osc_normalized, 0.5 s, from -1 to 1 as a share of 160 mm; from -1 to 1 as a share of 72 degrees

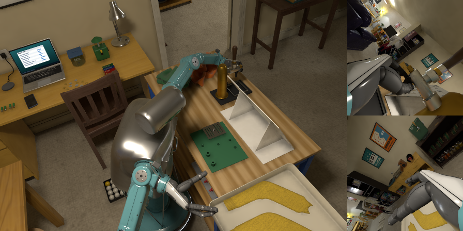R 408 -357 409, 93 37 0, 35 -89 -29, 96, tips 15 -12 123, 21 106 124, 4 106 125. L 484 565 164, 13 -98 16, -99 -13 0, 10, tips 15 -28 124, 15 -62 125, 7 -44 74. Base. Camera 461 -762 1223, -20 65 -73, 98 18 -11

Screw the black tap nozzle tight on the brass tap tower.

[0.000, 0.000, 0.000, 0.000, 0.000, 0.000, -1.00, 0.000, 0.000, 0.000, 0.000, 0.000, 0.000, 0.000, 0.000, 0.000, -0.005, -0.010, 0.000, 0.000, 0.000, 0.201, 1.00, 0.009, -0.118, -0.036, 0.016, 0.114, -0.034, -0.001, -0.001, -0.036, 0.000, 0.000, 0.000]
